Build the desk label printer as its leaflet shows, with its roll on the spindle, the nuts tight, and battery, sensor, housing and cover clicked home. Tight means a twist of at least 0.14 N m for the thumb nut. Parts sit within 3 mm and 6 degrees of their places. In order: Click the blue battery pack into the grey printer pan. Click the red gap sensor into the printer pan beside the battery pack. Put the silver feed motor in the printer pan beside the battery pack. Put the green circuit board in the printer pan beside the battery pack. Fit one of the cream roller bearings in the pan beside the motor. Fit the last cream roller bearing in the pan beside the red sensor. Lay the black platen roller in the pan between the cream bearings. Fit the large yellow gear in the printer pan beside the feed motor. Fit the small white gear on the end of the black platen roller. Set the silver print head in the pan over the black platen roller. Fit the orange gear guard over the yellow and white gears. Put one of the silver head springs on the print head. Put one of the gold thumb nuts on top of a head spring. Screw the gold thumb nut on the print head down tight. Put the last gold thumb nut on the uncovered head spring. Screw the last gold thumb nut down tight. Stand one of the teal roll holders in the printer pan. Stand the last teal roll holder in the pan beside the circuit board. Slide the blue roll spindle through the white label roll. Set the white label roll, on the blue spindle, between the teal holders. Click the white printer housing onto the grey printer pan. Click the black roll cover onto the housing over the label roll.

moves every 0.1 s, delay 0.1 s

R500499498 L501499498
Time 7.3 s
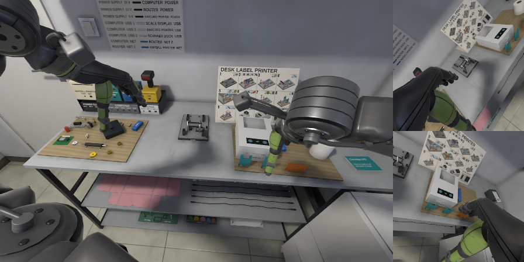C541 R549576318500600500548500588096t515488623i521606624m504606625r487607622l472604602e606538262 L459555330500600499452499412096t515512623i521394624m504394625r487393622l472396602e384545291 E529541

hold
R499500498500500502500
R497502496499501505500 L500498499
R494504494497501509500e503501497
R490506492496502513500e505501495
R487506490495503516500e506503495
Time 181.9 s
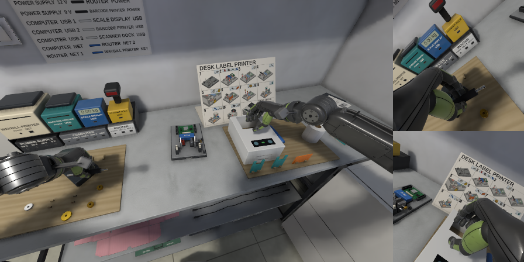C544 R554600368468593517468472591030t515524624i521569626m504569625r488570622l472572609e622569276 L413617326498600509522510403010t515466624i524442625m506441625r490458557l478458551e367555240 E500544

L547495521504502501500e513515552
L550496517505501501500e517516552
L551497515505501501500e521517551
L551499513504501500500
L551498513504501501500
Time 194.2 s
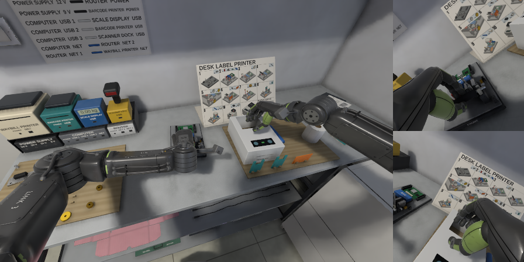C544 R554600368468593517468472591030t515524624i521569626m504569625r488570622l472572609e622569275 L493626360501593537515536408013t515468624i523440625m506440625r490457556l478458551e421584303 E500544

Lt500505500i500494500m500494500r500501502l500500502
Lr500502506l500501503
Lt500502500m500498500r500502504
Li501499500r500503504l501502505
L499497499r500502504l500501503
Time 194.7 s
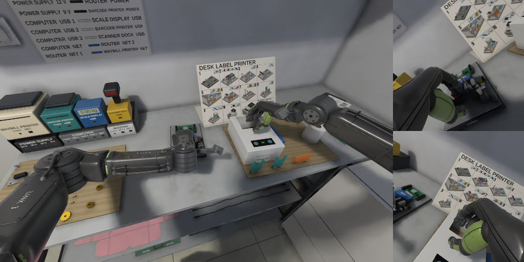C544 R554600368468593517468472591030t515524624i521569626m504569625r488570622l472572609e622569275 L493627360501593537515536408024t515473624i523434625m506434625r490459560l478459554e421584303 E500544

L499494499l500500503
L499489500l500500502
L499484500r500499502
L498479499
L496475497l501500501
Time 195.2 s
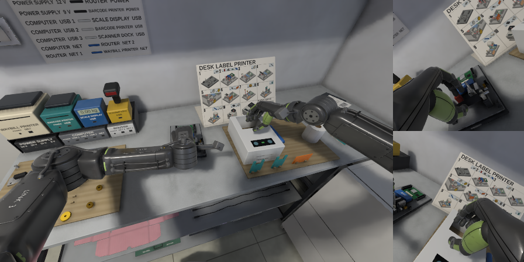C544 R554600368468593517468472591030t515524624i521569626m504569625r488570622l472572609e622569275 L493621360501593537515536408024t515473624i524434625m506434625r490460565l478460558e421583304 E500544

L491476494499503500500
L484481490498506500500t500505500i500495500m500495500e477485496
L474489484497509500500t500517500i500483500m500483500l500501501e463487487
L465497479496512500500t500517500i500483500m500483500e453489477
L459502474495513500500m500488500e446489468
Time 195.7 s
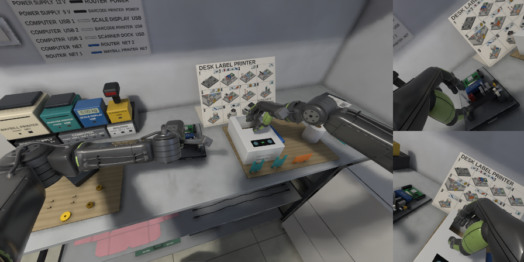C544 R554600368468593517468472591030t515524624i521569626m504569625r488570622l472572609e622569275 L485612354504594533505533406044t515483625i524423626m506423625r490460566l479461560e410576301 E500544

L455503472495513500500e445487460
L453502472495513501500e447484453
L451500473495513501500e452480447
L450500475495512501500e459478444
L450500477496511502500e466477443
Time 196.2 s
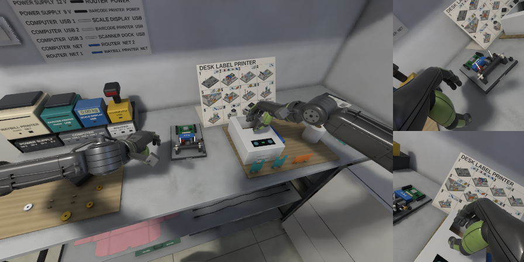C544 R554600368468593517468472591030t515524624i521569626m504569625r488570622l472572609e622569275 L460614339510597522481524405060t515491624i524416625m506416625r490460566l479461560e382568278 E500544

L451500476496511502500
L452501474496511502500
L454502471496510502500
L456503467496510502500
L458504465496511502500
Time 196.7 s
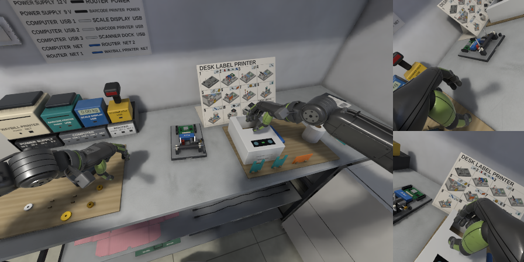C544 R554600368468593517468472591030t515524624i521569626m504569625r488570622l472572609e622569275 L434615325510599513461516409060t515491624i524416625m506416625r490460566l479461560e368557246 E500544

L460505464496511502500
L460508465496512503500
L460511467496513503500e505491466
L462516470496514503500e505498476
L465521473496514504500
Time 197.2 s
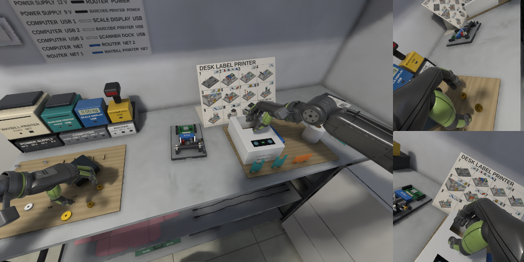C544 R554600368468593517468472591030t515524624i521569626m504569625r488570622l472572609e622569276 L411620306508600505442508419060t515491624i524416625m506416625r490460566l479461560e368549221 E500544

L471523477497512504500
L478522483498510503500
L486518490498507502500
L493512495
L498505498499501501500
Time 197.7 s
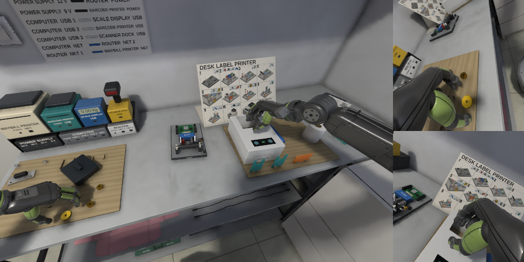C544 R555600368468593517468472591030t515524624i521569626m504569625r488570622l472572609e622569276 L399631297503600499428502430060t515491624i524416625m506416625r490460566l479461560e370549217 E500544

hold
hold
hold
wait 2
L502499500
hold
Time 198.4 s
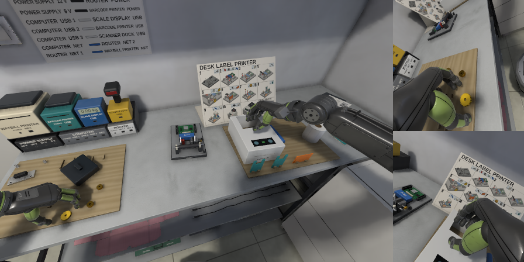C544 R555600368468593517468472591030t515524624i521569626m504569625r488570622l472572609e622569276 L398632297503600499428501430060t515491624i524416625m506416625r490460566l479461560e369549217 E500544

hold
L501499499
hold
Li500499500
Lt500504501i498494501m499511496
Lt500512501i495486501m499529482
Lt500518499i494483499m499536464
Lt500516498i493486497m500526459
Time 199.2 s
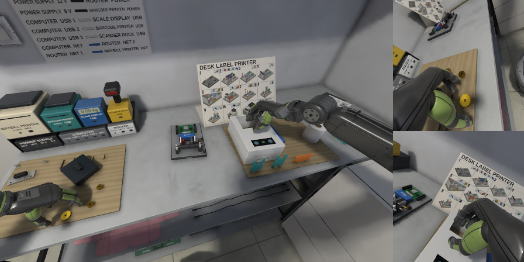C544 R554600368468593517468472591030t515524624i521569626m504569625r488570622l472572609e622569276 L399632297503600499428501430063t515499625i520405627m505437614r490460566l479461560e369549217 E500544

Lm501513472
Li498496499m501504488
Lm501502493
Lm500500495
Lt501494501i500513502
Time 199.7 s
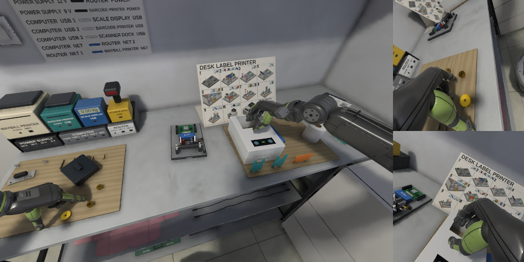C544 R554600368468593517468472591030t515524624i521569626m504569625r488570622l472572609e622569276 L399632297503600499428501430071t515511623i515394624m506457578r490460566l479461560e369549217 E500544

Lt500489501i499517500
Lt500487501i499515497
L500499500501500501500t500489497i500512488
L500500500501500502500t500489491i501512484
L500501499t501487483i502511487
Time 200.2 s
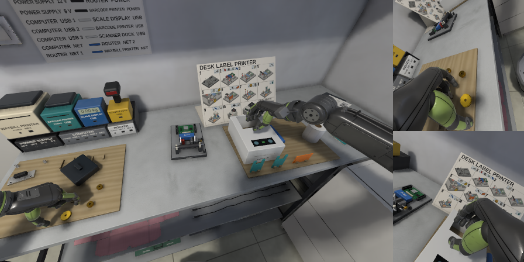C544 R554600368468593517468472591030t515524624i521569626m504569625r488570622l472572609e622569276 L398632297502600500428501430044t515496623i515417617m506456574r490460566l479461560e369549217 E500544

L501504499500500501500t501490485i501505493
L500509499t501490490i501502498
L500512499t500497497i500502500
L500510499t500496499
L500506499i500502500l500500499
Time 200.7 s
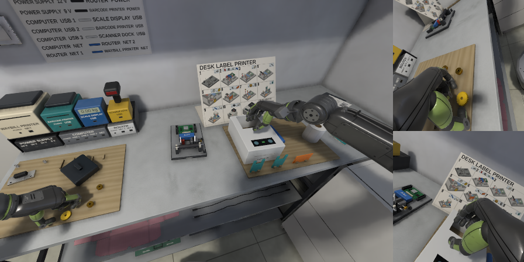C544 R554600368468593517468472591030t515524624i521569626m504569625r488570622l472572609e622569276 L398636297501600499428500430025t516481607i517426608m506456574r490460566l479461560e369550219 E500544

L501502500t500494498i501505498m500500497r500500498l500499498
Lt500499499i500503499m500500499r499500500l500500499
Lt501496499i501505499m500500498r500500498l501500498
Lt500502501i499497501m500500502r500500501l500500501
hold
L500500499r500500502
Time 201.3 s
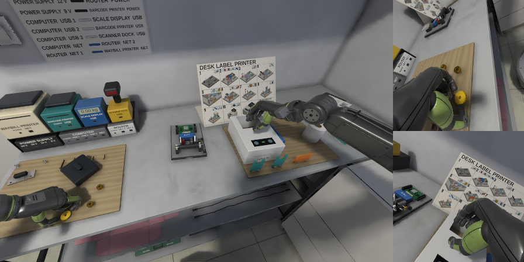C544 R554600368468593517468472591030t515524624i521569626m504569625r488570622l472572609e622569276 L398638297500600499428500430020t517477606i517429607m506457573r490460565l479461559e369550220 E500544

Lt501496500i501504500
Li501505500l501500500
hold
Lt500497500i500504500
Li500504500
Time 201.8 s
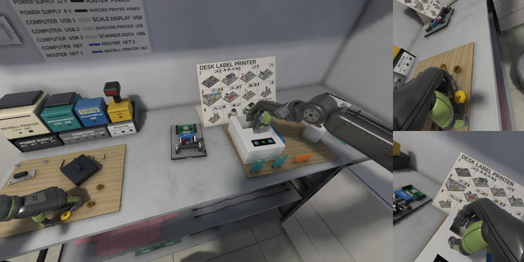C544 R554600368468593517468472591030t515524624i521569626m504569625r488570622l472572609e622569276 L398638297500600499428500430015t517475606i517432607m506456574r490460566l479461559e369550220 E500544

Li500504500
Lt500498500i500505500
Lt500497500
Lt500501500i500501500
L501500499t500498499i500502499m500500499r500500499l500500499
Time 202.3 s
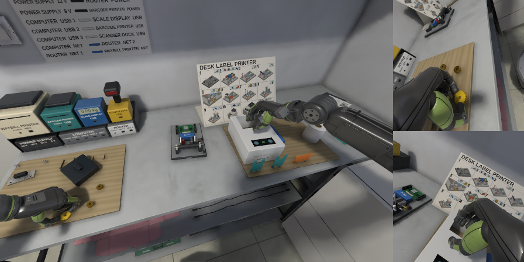C544 R554600368468593517468472591030t515524624i521569626m504569625r488570622l472572609e622569276 L398638297500600500428500430012t517473607i518436608m506457574r490460566l479461559e369550220 E500544

Lt501496498i501504498m500500497r500500497l500500497
hold
Lt501495498i501505498m500500497r500500497
Lm500500497r500500497l501499498
Lm500500497l501499498
Lm500500497r500500497l501499498
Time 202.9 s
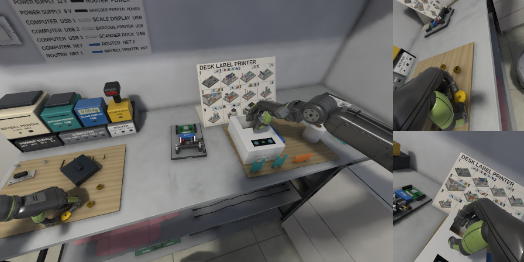C544 R554600368468593517468472591030t515524624i521569626m504569625r488570622l472572609e622569276 L398638297500600500428500430011t518472607i518435608m506456570r490460562l479460556e369550220 E500544

Lm500500497r500500497l500500498
hold
Lm500500497r500499497l500500498
Ri500501500
Rt500495501i500507501m500495497r500498499
Rt500484502i498519502m501483485r501485492l501494499 Lt500496498m500499498r499499499l500499499
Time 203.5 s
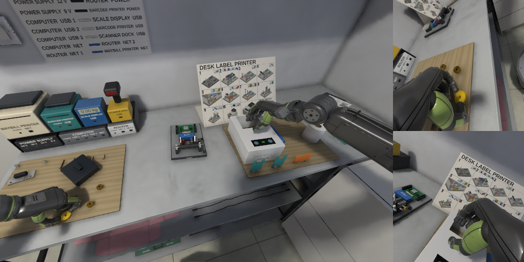C544 R554600368468593517468472591030t515524625i521570626m504569625r488570622l472572609e622569276 L398638297500600499428500430011t518472607i518435608m506456565r490459557l479460552e369550220 E500544

Rt500472500i496529500m501474465r502471472l505476487
Rt500470498i495528497m501482461r502474457l507468469
Rt500478497i496518496m501493467r502486456l505476459 Lr500498499l500499499
Rm501500484r501498473l501491465
Rm501500492l500499481
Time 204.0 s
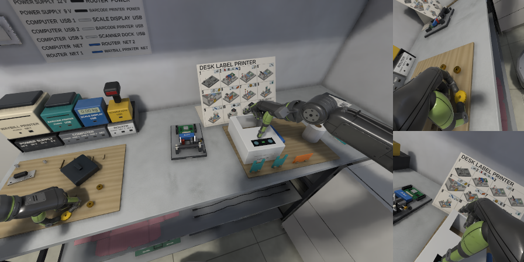C544 R554600368468593517468472591069t515490624i516604624m506544579r490539573l479538573e622569276 L398638297500600499428500430012t517472607i518435608m506455563r490458556l478458551e369550220 E500544

Rr500501497
R500498499t500502501i500498501r500500498l501500497
R497494498499500501500 L500499499
R492488497499500503500t500512501i500494501 L500497499
R483482494498500506500t500512501i500488501 L501493500
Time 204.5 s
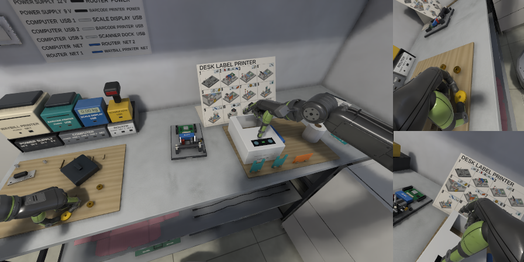C544 R553598368467593516468473591069t515490624i515604624m506544575r490540566l479539560e622568276 L398638297500600499428500430011t517472607i518435608m506455563r490457556l478458551e369550220 E500544

R474479490496501507500t500512501i500486501 L501488500
R466477487495501509500i500487500 L502481501501501499500
R460478485495501510500t500504498i500488500 L505474502502501498500
R455484484495501510500t500508499i500489500e489500514 L509466504503502497500
R453490483495501510500t500509500i500495500e487503515 L512460506504503496500
